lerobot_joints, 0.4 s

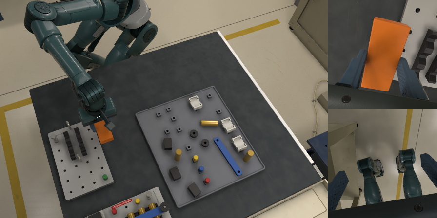R joints 104 15 -70 88 -76 114 -101, 416 -29 228, 0 0 -100, 0 -100 0, 110. L joints 114 2 100 93 66 79 -16, 347 558 93, 0 0 -100, 96 -27 0, 45. Torso joints 165. Base. Camera 516 1039 1034, -35 -37 -86, -77 63 4
{"right_j1.pos": 104.2, "right_j2.pos": 15.3, "right_j3.pos": -69.8, "right_j4.pos": 88.5, "right_j5.pos": -75.8, "right_j6.pos": 113.7, "right_j7.pos": -101.3, "right_grip.pos": 100, "left_j1.pos": 113.6, "left_j2.pos": 2.3, "left_j3.pos": 99.8, "left_j4.pos": 93.0, "left_j5.pos": 66.3, "left_j6.pos": 78.8, "left_j7.pos": -16.4, "left_grip.pos": 41, "t1.pos": 165.4, "forward.pos": 0.0, "left.pos": 0.0, "turn_left.pos": 0.0}

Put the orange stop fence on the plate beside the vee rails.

{"right_j1.pos": 104.1, "right_j2.pos": 15.3, "right_j3.pos": -69.7, "right_j4.pos": 88.5, "right_j5.pos": -75.8, "right_j6.pos": 113.7, "right_j7.pos": -101.3, "right_grip.pos": 100, "left_j1.pos": 109.5, "left_j2.pos": 0.2, "left_j3.pos": 103.2, "left_j4.pos": 88.5, "left_j5.pos": 69.6, "left_j6.pos": 78.0, "left_j7.pos": -9.8, "left_grip.pos": 32, "t1.pos": 165.4, "forward.pos": 0.0, "left.pos": 0.0, "turn_left.pos": 0.0}
